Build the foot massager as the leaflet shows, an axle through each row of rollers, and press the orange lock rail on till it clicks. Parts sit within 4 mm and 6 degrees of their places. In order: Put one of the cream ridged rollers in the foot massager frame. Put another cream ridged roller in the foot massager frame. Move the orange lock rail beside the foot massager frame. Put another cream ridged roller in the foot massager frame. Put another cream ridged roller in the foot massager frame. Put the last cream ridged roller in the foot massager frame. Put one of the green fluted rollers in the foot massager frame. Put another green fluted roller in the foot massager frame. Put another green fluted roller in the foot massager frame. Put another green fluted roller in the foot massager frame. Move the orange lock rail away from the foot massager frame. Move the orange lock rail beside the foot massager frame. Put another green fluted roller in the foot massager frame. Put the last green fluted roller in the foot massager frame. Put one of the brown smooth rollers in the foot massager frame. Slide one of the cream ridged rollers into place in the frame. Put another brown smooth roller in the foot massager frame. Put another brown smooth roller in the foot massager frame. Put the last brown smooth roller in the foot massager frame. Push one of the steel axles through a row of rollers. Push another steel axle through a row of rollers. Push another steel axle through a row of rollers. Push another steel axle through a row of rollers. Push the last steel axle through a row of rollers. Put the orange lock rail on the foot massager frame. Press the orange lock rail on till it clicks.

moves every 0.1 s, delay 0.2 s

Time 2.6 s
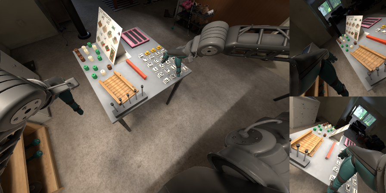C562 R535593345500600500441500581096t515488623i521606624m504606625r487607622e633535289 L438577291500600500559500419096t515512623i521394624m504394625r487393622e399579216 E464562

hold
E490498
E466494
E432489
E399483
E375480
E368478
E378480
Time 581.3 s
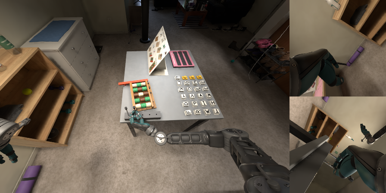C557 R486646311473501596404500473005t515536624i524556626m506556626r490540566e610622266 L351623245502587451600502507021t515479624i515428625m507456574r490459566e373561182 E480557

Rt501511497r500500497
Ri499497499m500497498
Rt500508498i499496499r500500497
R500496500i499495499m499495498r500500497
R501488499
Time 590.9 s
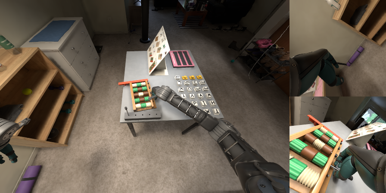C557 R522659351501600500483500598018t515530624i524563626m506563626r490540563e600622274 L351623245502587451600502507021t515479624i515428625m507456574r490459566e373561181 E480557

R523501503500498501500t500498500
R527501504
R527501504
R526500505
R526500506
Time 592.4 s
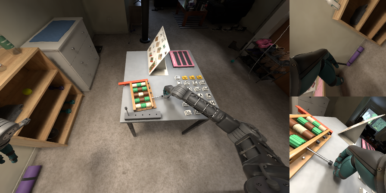C557 R545660354500600500481500598009t515535624i524558625m506558625r490540565e617614268 L351623245502587451600502507021t515479624i515428625m507456574r490459566e373561182 E480557

Rt500501501i500497501m500497501
Rt500503501i500496500m500496500
Rt500504500
Rt500505500
Rt500505499i499497499m500497499
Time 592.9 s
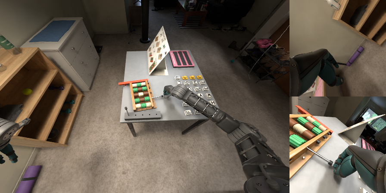C557 R545660354500600500481500598000t515539625i524552626m507552626r490540566e617614268 L351623245502587451600502507021t515479624i515428625m507456574r490459566e373561182 E480557

Rt500507497i499496498m499496498r500500498
Rt501508497i499496498m499495498r500500497
Rt501509497i499495498r500500497
Rt501511496m500495497r500500497
R499500499i498495498r500500497
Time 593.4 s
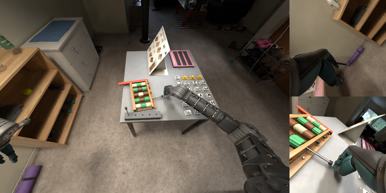C557 R545660354500600500481500598000t515542624i524550625m506550625r490540564e617614268 L351623245502587451600502507021t515479624i515428625m507456574r490459566e373561182 E480557

R497500498r500500497
R496500497r500500497
R495500498m499495498r500501497
R495500499i499494498r500501497
R494500499
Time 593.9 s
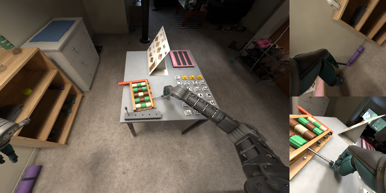C557 R544660354500600500481500598000t515543624i523550625m507550625r490540560e617614268 L351623245502587451600502507021t515479624i515428625m507456574r490459566e373561182 E480557

R494500498r500501498
R494500498
R494500499r500501499
R494500499r500501499
R494500499
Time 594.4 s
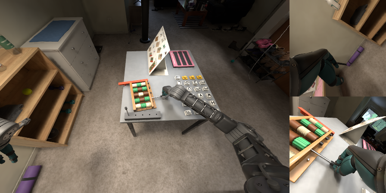C557 R541660353500600500481500598000t515543624i524550625m506550625r490542556e615615269 L351623245502587451600502507021t515479624i515428625m507456574r490459566e373561182 E480557

R494500499
R494501499
R494501499
R494501498
R494500498
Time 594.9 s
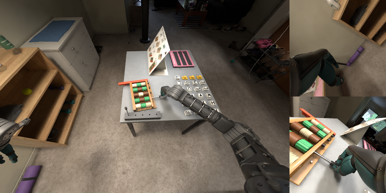C557 R538660352500600500481500598000t515543624i524550625m506550625r490543555e613617270 L351623245502587451600502507021t515479624i515428625m507456574r490459566e373561182 E480557

R494500498
R494500499
R494500499
R494500499
R493500499
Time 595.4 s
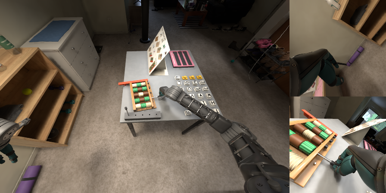C557 R535660352500600500481500598000t515543624i524550625m506550625r490543555e612618270 L351623245502587451600502507021t515479624i515428625m507456574r490459566e373561182 E480557

R494500499
R494499499
R495500499
R494500499
R494501500
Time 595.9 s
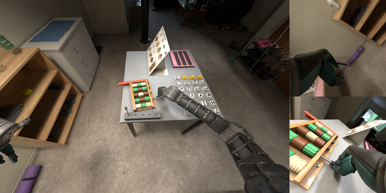C557 R532660351500600500481500598000t515543624i524550625m506550625r490543555e609619271 L351623245502587451600502507021t515479624i515428625m507456574r490459566e373561182 E480557

R494500500
R494500499
R494500499
R494500499
R494500499
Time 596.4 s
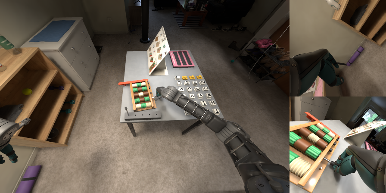C557 R529660351500600500481500598000t515543624i524550625m506550625r490543555e607620272 L351623245502587451600502507021t515479624i515428625m507456574r490459566e373561182 E480557

R494500499
R494500498
R495500498
R495500498
R494500499
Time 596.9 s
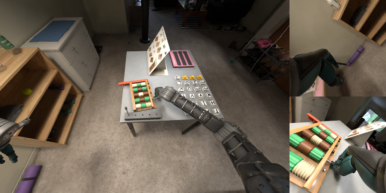C557 R526660350500600500481500598000t515543624i524550625m506550625r490543555e605621272 L351623245502587451600502507021t515479624i515428625m507456574r490459566e373561182 E480557

R494500499
R493500499
R494500499
R494500499
R495500499
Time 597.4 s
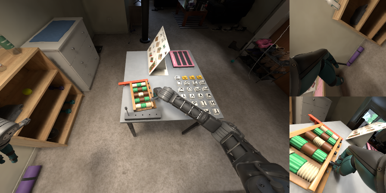C557 R524660350500600500481500598000t515543624i524550625m506550625r490543555e603621272 L351623245502587451600502507021t515479624i515428625m507456574r490459566e373561182 E480557

hold
hold
R500500500
hold
hold
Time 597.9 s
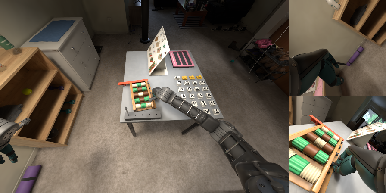C557 R522660349500600500481500598000t515543624i524549625m506550625r490543555e601622273 L351623245502587451600502507021t515479624i515428625m507456574r490459566e373561182 E480557

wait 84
R505496501
R510491502t501507497i499497498m500498498r500500502
R514486502503498498500t501499499i500505500m500504499r500499505
R513484502506495496500t500495500i501509501m500507500r500499507
R509487500509492494500t500489501i501511501m500511501r500499507
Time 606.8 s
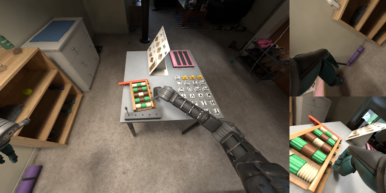C557 R525658350500600500481500598000t515543624i524550625m506550625r490543556e603621273 L351623245502587451600502507021t515479624i515428625m507456574r490459566e373561182 E480557

R505491499511490493500t500491501i500507500m500507501r500499505
R504495498512489493500t500492501i499505500m500506501r500499504
R504496497512489492500t500495500i499504499m500504500
R505496498513489492500i500503500
R504496498513489492500t500497500i500503500m500503500
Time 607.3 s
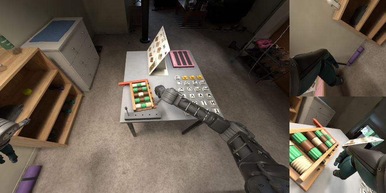C557 R529652350510598519465486593014t515532624i524562626m506561625r490541565e610618271 L351623245502587451600502507021t515479624i515428625m507456574r490459566e373561182 E480557

R503497497512489492500
R502496496512489492500i500502500m500502500
R498496495513489493500t500499500
R494496493513489493500
R489495490513489492500
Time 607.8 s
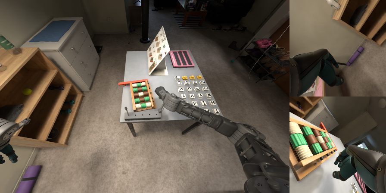C557 R531650350517589543445473579022t515529624i524565625m506565625r490541566e617614269 L351623245502587451600502507021t515479624i515428625m507456574r490459566e373561182 E480557

R486494489513489492500
R485494488512489492500
R485495488512489492500
R485495488513490492500
R485496488513489493500
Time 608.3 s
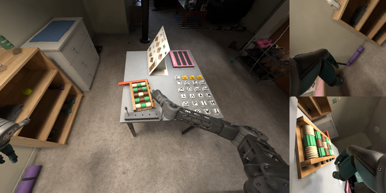C557 R525646345518574565427466559023t515528624i524566625m506566625r490541566e619614266 L351623245502587451600502507021t515479624i515428625m507456574r490459566e373561182 E480557

R485496488512489492500
R485496489512489492500e500499501
R483496488513489492500
R483496487513489493500
R481497482513489492500
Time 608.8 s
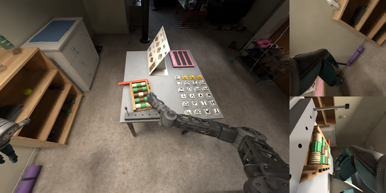C557 R517644340513555582413467536023t515528624i524566625m506566625r490541566e619616265 L351623245502587451600502507021t515479624i515428625m507456574r490459566e373561182 E480557

R480499478512489492500
R476503472512489492500
R475505469512490493500
R474506466512490493500
R474506465512489492500e491510497
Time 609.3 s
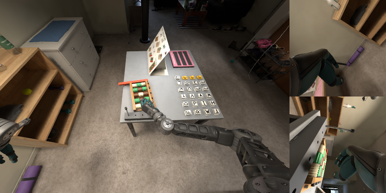C557 R506642329502534594404474512023t515528624i524566625m506566625r490541566e617618264 L351623245502587451600502507021t515479624i515428625m507456574r490459566e373561181 E480557

R474505465513489492500e490509498
R473504466513489493500e489509498
R472504466512490493500
R471504469511490493500
R470504477509491494500
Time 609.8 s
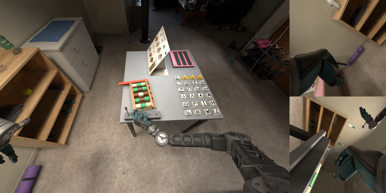C557 R492644312487513598401487489023t515528624i524566625m506566625r490541566e612624262 L351623245502587451600502507021t515479624i515428625m507456574r490459566e373561181 E480557

R470504487508493495500
R473503494506495496500
R479503497504496497500
R489502498
hold
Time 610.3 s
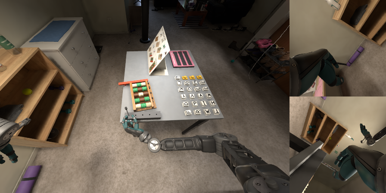C557 R477645303476501597403499476023t515528624i524566625m506566625r490541566e602630262 L351623245502587451600502507021t515479624i515428625m507456574r490459566e373561182 E480557

hold
hold
R499500506t500501500i500499500m500499500
R499500511
R499500514t501505499i500497499m500498499r500500499
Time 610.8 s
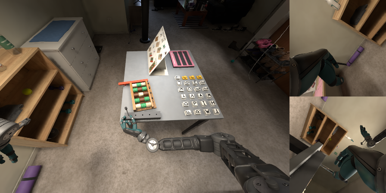C557 R475646303474500597403500474023t515528624i524566625m506566625r490541566e600630262 L351623245502587451600502507021t515479624i515428625m507456574r490459566e373561182 E480557

R499500513t500503500i500497500m500497500r500499500e498496508
R498500513t500503499m500498499
R498500512t500506498i499497499m500497499r500500498
R498500508t500501500i500499500m500499500r500501500
Rt500503500i500498500m500498500r500501499
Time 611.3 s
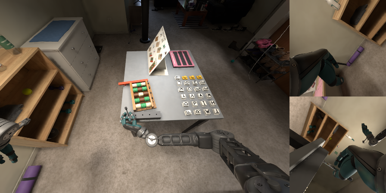C557 R474646310474500597403500474015t515532624i524562625m506562625r490540566e599629265 L351623245502587451600502507021t515479624i515428625m507456574r490459566e373561182 E480557

Rt501506499i500497499m500497499r500500497
Rt500499500i500499500m501500500r500500501
Rt499500501i500497500m500497501
R500500499t499494502
Ri500497500m500496500r500500501
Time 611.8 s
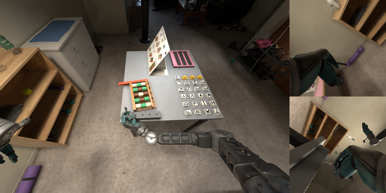C557 R474646311474500597403500474008t516536623i523560625m506560624r490540564e599629266 L351623245502587451600502507021t515479624i515428625m507456574r490459566e373561182 E480557

R500500499i500496500m500495500
Rm500495500
Ri500496500m500495500
Rt501505499i500500499m500499499
Rt501509498i499498499m500498498r500500498
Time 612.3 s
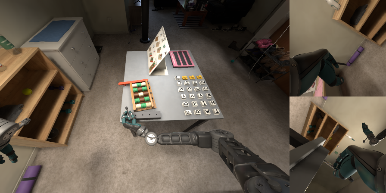C557 R474646311474500597403500474008t515532625i524556625m506555626r490540566e599629266 L351623245502587451600502507021t515479624i515428625m507456574r490459566e373561182 E480557

Rt501510497m500498497r500500497
Ri499496499m500496498
Rr500500497
R499500499r500500497
hold
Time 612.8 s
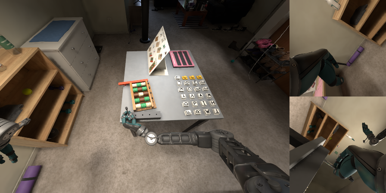C557 R474646311474500597403500474004t515536624i523555625m507555625r490541563e599629266 L351623245502587451600502507021t515479624i515428625m507456574r490459566e373561182 E480557

Rm499496498r500500497
hold
hold
R499493500r500501497
R499485500
R500479500
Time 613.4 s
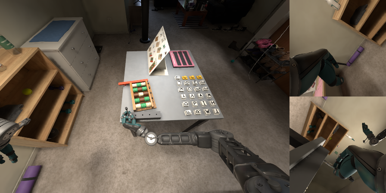C557 R473646310474500597403500474004t515536624i523555625m506555625r490541559e598629266 L351623245502587451600502507021t515479624i515428625m507456574r490459566e373561182 E480557

R501478500r500501499
R502477501499501501500
R504479503498502502500
R510486506495505503500
R516494508491508505500
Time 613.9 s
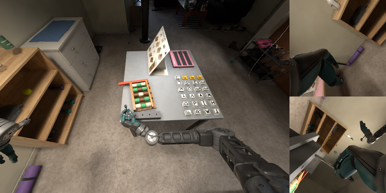C557 R474636310475501597403499475004t515536624i523555625m506554625r490542556e599627268 L351623245502587451600502507021t515479624i515428625m507456574r490459566e373561182 E480557

R519498509488510507500e507500495
R520498510488511508500e507500495
R521497512488511509500
R522498512487511509500
R522497512487511508500
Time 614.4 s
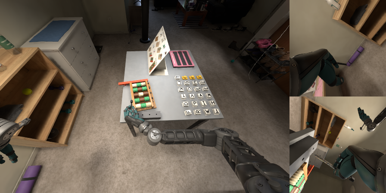C557 R482633315487514598401487489004t515536624i523555625m506554625r490542556e602626267 L351623245502587451600502507021t515479624i515428625m507456574r490459566e373561182 E480557

R522497512487512508500
R522496513487512508500
R522497513487511508500
R523497513487511508500t499506499m500497499r499501500
R524497513488512508500e507496500
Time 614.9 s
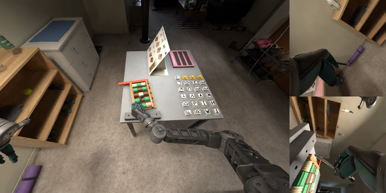C557 R494633321503536593405473513004t515536624i523555625m506554625r490542556e606626264 L351623245502587451600502507021t515479624i515428625m507456574r490459566e373561182 E480557

R523497512488512508500
R522496512487511508500t500508498i499496499m500496499
R522497512487511508500
R523497513487511508500
R523500513487511507500
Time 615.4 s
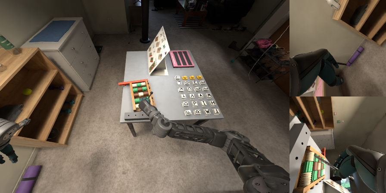C557 R506632327513557581414465539004t514536624i523555625m507555625r489543556e609624264 L351623245502587451600502507021t515479624i515428625m507456574r490459566e373561181 E480557

R522502512487511508500
R521505511487511508500
R521508510488511508500
R521510510488511507500
R521511510488511507500
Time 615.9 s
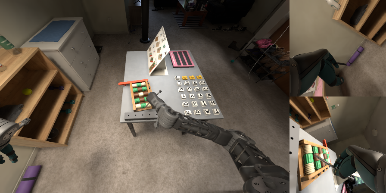C557 R518634332518578560431466564004t514536624i523554625m507555626r489543556e613623262 L351623245502587451600502507021t515479624i515428625m507456574r490459566e373561181 E480557

R520511509487511507500
R520512508487511508500e505497499
R520511509488511508500
R521511509488511508500
R521512509488511507500
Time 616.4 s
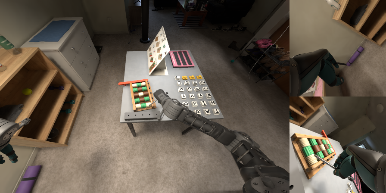C557 R528639336516590540447474581004t514536624i523554625m507555626r489543556e615622261 L351623245502587451600502507021t515479624i515428625m507456574r490459566e373561182 E480557

R521513509487511507500
R521514509488511507500
R521514509488511508500
R520514508488510508500
R518515508489509507500
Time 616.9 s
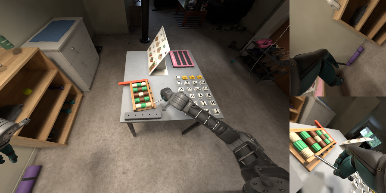C557 R539647340508599515469489594004t514536624i523554625m507555626r489543556e617622259 L351623245502587451600502507021t515479624i515428625m507456574r490459566e373561182 E480557

R510519506493506504500
R502522502496504502500
R496522499t501508498m499495498
R495517499
R497510500
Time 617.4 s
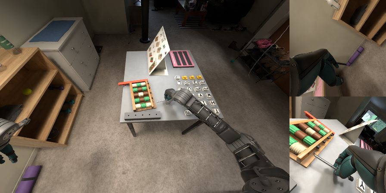C557 R545655342500600500481500598004t514536624i523554625m507555626r489543556e617623258 L351623245502587451600502507021t515479624i515428625m507456574r490459566e373561181 E480557

hold
hold
hold
R498499500
R496499500500499499500
R494498500
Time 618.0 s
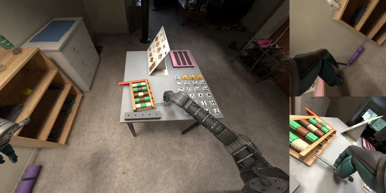C557 R543660342500600500481500598004t515536624i523554625m506554626r489543556e615624257 L351623245502587451600502507021t515479624i515428625m507456574r490459566e373561182 E480557

R494498500500499498500
R494498500
R494500500
R494500499
R494500499
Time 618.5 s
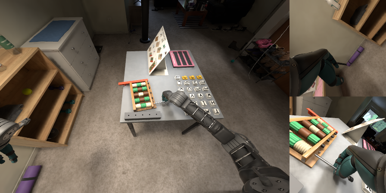C557 R541659342502600500480500598004t515536624i523554625m506554626r489543556e613625258 L351623245502587451600502507021t515479624i515428625m507456574r490459566e373561182 E480557

R494499499
R495500499
R495500499
R494500498
R493500499
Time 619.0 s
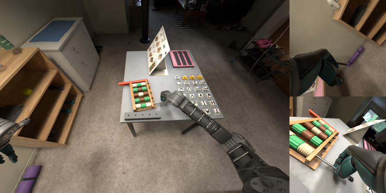C557 R538659341502600500480500598004t515536624i523554625m506554626r489543556e611626259 L351623245502587451600502507021t515479624i515428625m507456574r490459566e373561182 E480557

R493499499
R494499500
R494499499
R494500499
R494501499
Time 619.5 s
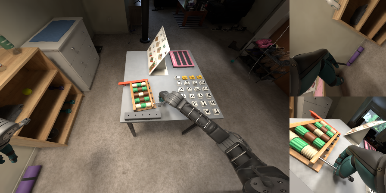C557 R535659341502600500480501598004t515536624i523554625m506554626r489543556e609627260 L351623245502587451600502507021t515479624i515428625m507456574r490459566e373561182 E480557

R494501499
R494500499
R494499499
R494499499
R494500499
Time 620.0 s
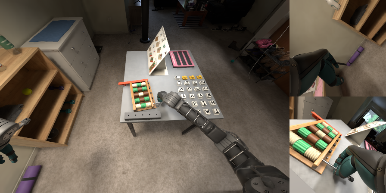C557 R531659340502600500480501598004t515536624i523555625m506554626r489543556e606628260 L351623245502587451600502507021t515479624i515428625m507456574r490459566e373561182 E480557

R494500499
R494500499
R494500499
R494500499
R494499498
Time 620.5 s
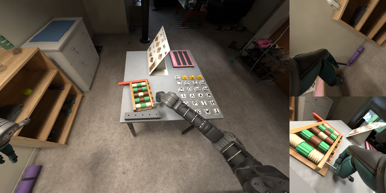C557 R529659339502600500480500598004t515536624i523555625m506554626r489543556e604629261 L351623245502587451600502507021t515479624i515428625m507456574r490459566e373561182 E480557

R494499499
R494499499
R494500499
R494500498
R496500498
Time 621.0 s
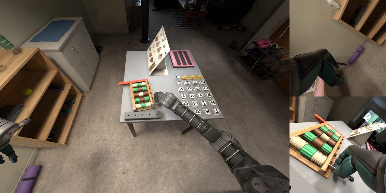C557 R525659339502600500480500598004t515536624i523555625m506554626r489543556e602630262 L351623245502587451600502507021t515479624i515428625m507456574r490459566e373561182 E480557

R498500499
hold
hold
Rt501506498i500497499m500497498
Rt500502500i500499500m500499500
Rt500499500i500501500m500501500
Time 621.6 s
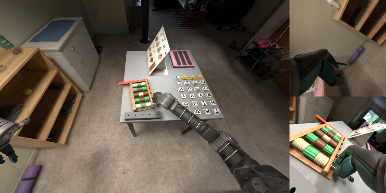C557 R524659338502600500480500598004t515536624i523555625m506554626r489543556e600630262 L351623245502587451600502507021t515479624i515428625m507456574r490459566e373561182 E480557

Rt500497500i500503500m500503500
Rt500495500i500505500m500505500
Rt500494500i500507500m500509500r500498504
Rt500497500m500507500r501497506
Rr501497507
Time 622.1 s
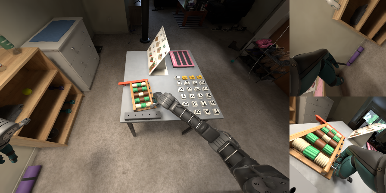C557 R524659338502600500480500598012t515531625i523559626m506558626r489543556e600630262 L351623245502587451600502507021t515479624i515428625m507456574r490459566e373561182 E480557

Rt500501500m500500499r500499506
Rr500500504
R501501500t500499500i500502500m500501500
R507501501r500500501
R514501503500501501500t500497500i500503500m500503500
